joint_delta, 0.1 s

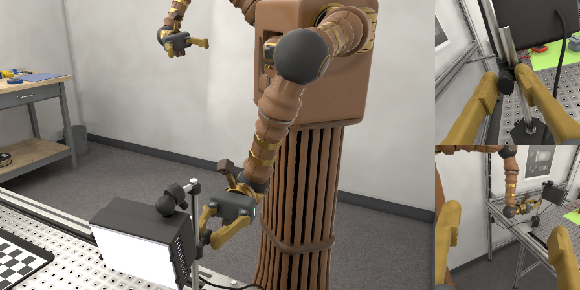R joints 138 30 15 116 -125 66 -135, 383 -75 433, -17 98 -9, 97 15 -19, 100. L joints 91 43 19 100 5 102 162, 472 521 181, 67 75 -1, 75 -67 0, 19. Torso joints 625. Camera 588 1016 543, -24 -90 -36, -96 26 0

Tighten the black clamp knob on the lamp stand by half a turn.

R500500500499500501500500 L500500500500500500500481
